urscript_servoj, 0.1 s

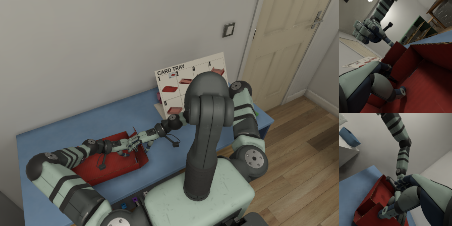R joints 107 38 48 116 -14 -11 -95, 417 34 105, 6 56 -83, 7 82 56, 74, tips 12 -4 105, 18 83 106, 3 83 105, -10 84 103. L joints 103 30 32 87 -27 -39 -95, 480 51 20, -3 -44 -90, 9 89 -44, 31, tips 13 -20 102, 17 -64 105, 3 -64 105, -11 -64 102. Torso joints 738. Base. Camera -152 192 911, 62 -34 -71, -48 -88 0
servoj([1.8713, 0.6669, 0.8394, 2.0282, -0.2490, -0.1938, -1.6601]) # right
rq_move(22) # right
set_thumb([0.012, -0.004, 0.105]) # right
set_index([0.018, 0.083, 0.106]) # right
set_middle([0.003, 0.083, 0.105]) # right
set_ring([-0.010, 0.084, 0.103]) # right
servoj([1.8026, 0.5220, 0.5527, 1.5267, -0.4778, -0.6824, -1.6619]) # left
rq_move(156) # left
set_thumb([0.013, -0.020, 0.102]) # left
set_index([0.017, -0.064, 0.105]) # left
set_middle([0.003, -0.064, 0.105]) # left
set_ring([-0.011, -0.064, 0.102]) # left
set_torso([0.738])
set_base([0.000, 0.000, 0.0000])

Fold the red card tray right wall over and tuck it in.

servoj([1.8685, 0.6639, 0.8406, 2.0233, -0.2504, -0.1953, -1.6587]) # right
rq_move(27) # right
set_thumb([0.012, -0.001, 0.105]) # right
set_index([0.017, 0.084, 0.106]) # right
servoj([1.7320, 0.5486, 0.5855, 1.4760, -0.5243, -0.7304, -1.6548]) # left
rq_move(116) # left
set_thumb([0.012, -0.007, 0.103]) # left
set_index([0.017, -0.063, 0.105]) # left
set_middle([0.003, -0.065, 0.105]) # left
set_ring([-0.011, -0.065, 0.102]) # left
set_base([0.000, 0.000, 0.0002])
